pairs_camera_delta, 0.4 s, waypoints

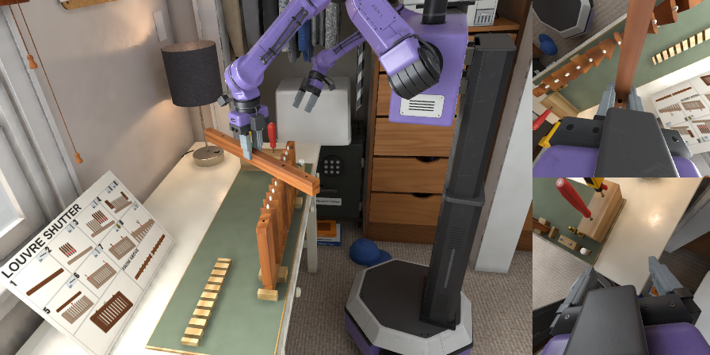R 153 -303 1571, -43 89 15, -42 -34 84, 94. L -36 -68 989, 8 86 50, -77 37 -51, 24. Base. Camera 746, -9 -86 -50

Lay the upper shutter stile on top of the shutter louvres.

R: position x=+0 y=+0 z=+0 | L: position x=+42 y=+7 z=-5 rotation rx=+1.6 ry=+17.5 rz=+9.8 grip=-23 | base forward=+0 left=+0 turn_left=+0.0
